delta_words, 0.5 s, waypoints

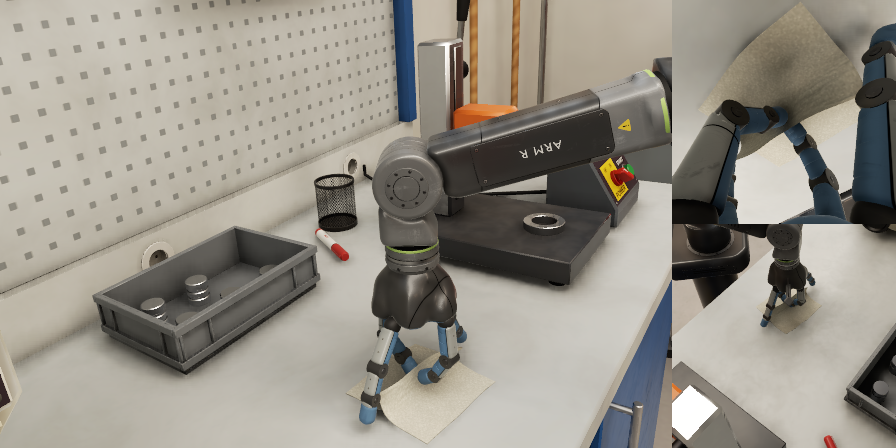R 59 452 599, 0 100 0, 74 0 -68, 0, tips 0 -6 142, 96 0 143, 0 9 142, -95 0 143. Camera 474, -3 38 92, 100 9 0

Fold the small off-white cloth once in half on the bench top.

R up 23t500508496i505500496m500486492r504500502
